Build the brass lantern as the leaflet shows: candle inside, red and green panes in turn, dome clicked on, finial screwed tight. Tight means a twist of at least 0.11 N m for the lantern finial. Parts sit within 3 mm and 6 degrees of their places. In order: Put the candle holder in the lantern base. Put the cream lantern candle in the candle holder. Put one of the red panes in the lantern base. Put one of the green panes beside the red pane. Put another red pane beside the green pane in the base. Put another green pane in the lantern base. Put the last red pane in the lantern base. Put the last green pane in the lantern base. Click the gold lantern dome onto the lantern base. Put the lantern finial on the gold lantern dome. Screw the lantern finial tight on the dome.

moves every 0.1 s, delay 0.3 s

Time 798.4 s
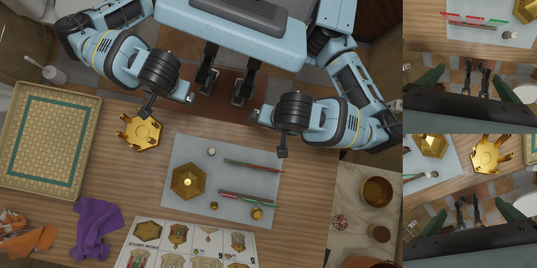C583 R481694300500600500405500531110e422674336 L552704282500600501405500530110e620685276

hold
B501498497
B502493488
B504486476
B507480465
B509474455
B509470449
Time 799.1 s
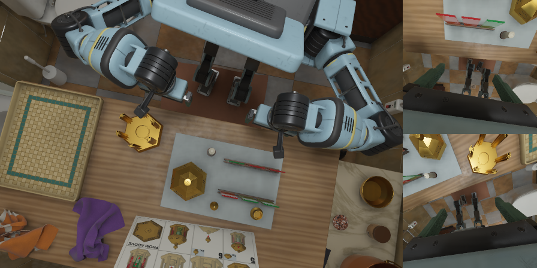C583 R476694303499600500406499534110e417674340 L546704282500600501406499534110e614685273

B510467444
B510466442
B510466440
B509467443
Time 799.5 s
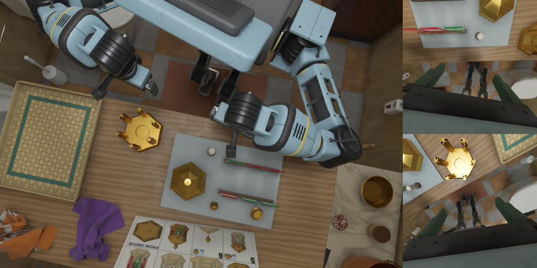C583 R449694314500600501412500548110e398674360 L516704283500600501412500547110e582685264

B509470448
B508474456
B506480465
B504487476
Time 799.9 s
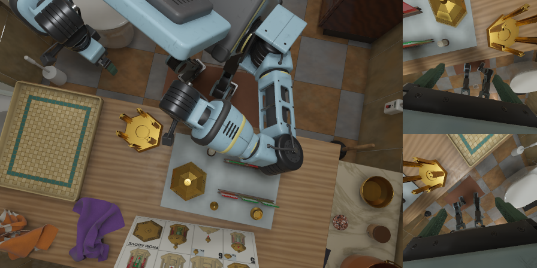C583 R420694334500600500423500564110e380674386 L480704291501600501423500563110e545685260

B502494488
hold
hold
hold
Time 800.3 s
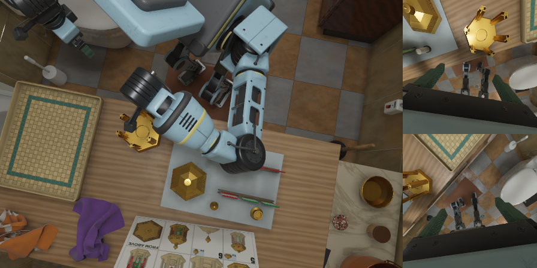C583 R411694342500600500427500568110e374674399 L468704295501600501427500568110e528685260

hold
hold
R500498500 L500498500
R501493500e501493501 L501493500e501493501
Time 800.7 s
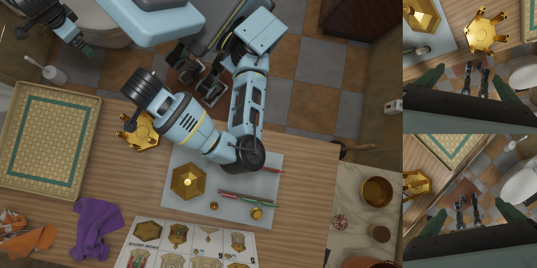C583 R412694342500600501427500568110e374674399 L469704295500600501426500568110e528685260

R501486501e502486502 L501486500e502486502
R501480501e503481502 L500480501e502481503
R500476501499500501500e504479501 L500476501499500501500e500479503
R500475500e504478501 L500475500e501478503
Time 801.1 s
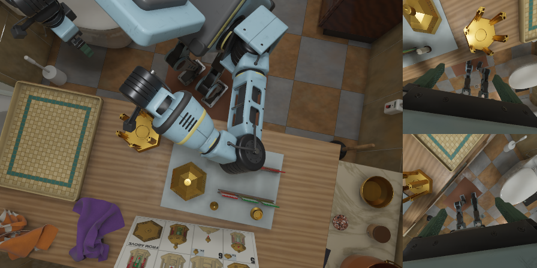C583 R412690342500600500427500568110e375671399 L469700295500600501426500568110e529681261

R501478500e503478502 L500478500e502478503
R501479500e504478503 L500479501e502478504
R500480500e503480503 L500480501e502480504
R500479501e504480502 L501479501e502480504
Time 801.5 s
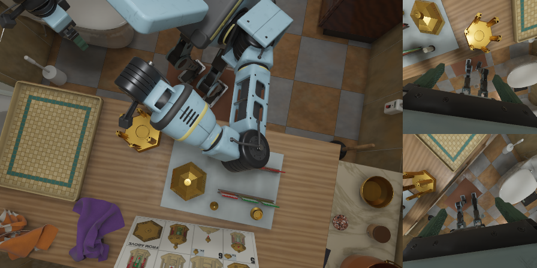C583 R413680342499600499427500568110e376662400 L469690295499600500426500568110e529672262

R501478501e504479503 L501478500e503479504
R501479501e504479504 L501479500e503478504
R501477500499500501500e506477504 L500477501499500501500e504477506
R500480500e506479505 L500480501e504479506
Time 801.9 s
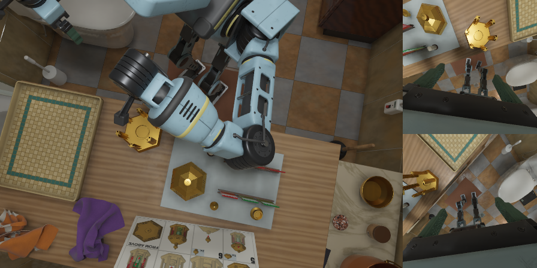C583 R413671342499600500427500568110e378652401 L470681295500600500427500568110e530663264

R500482501e506482504 L500482500e503482506
R500483500e506483504 L500483500e504483507
R500479500e509479505 L500480500e505479509
R500481500e510480506 L500482500e506480510
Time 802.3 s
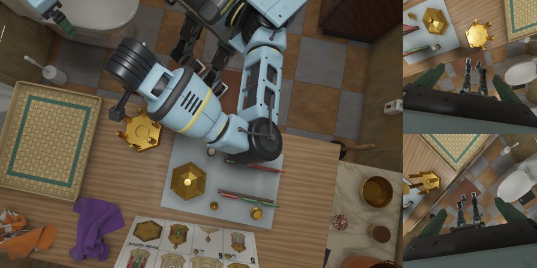C583 R413662343498600499427499568110e380643403 L470672296499600499427500568110e532654267

R500485499e511483506 L500485500e506482511
R499490498501500499500e512484507 L499489499501500499500e507483513
R497496498e511489506 L498495498e505488511
R496502497501500499500e505497502 L497502497501500499500
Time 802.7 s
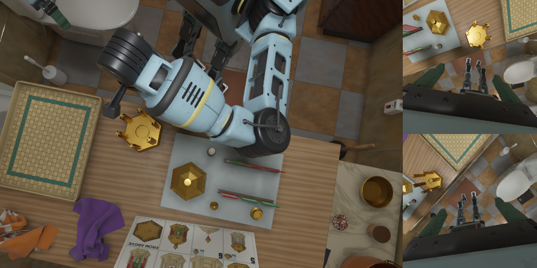C583 R413653343498600499427500568110e385635405 L470663296499600499427500568110e534645271

R498505498
L500501499
R501495501
L501497501500500500500
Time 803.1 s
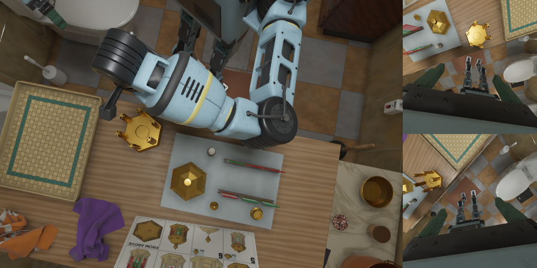C583 R412654341500600501427499568110e387633406 L469664295501600501427500568110e535643274

R501498501500500500500 L502499500500500500460
L506504494500498500460e511498499
L513509485500496500460e524495497
L526516474500493500460e542492497
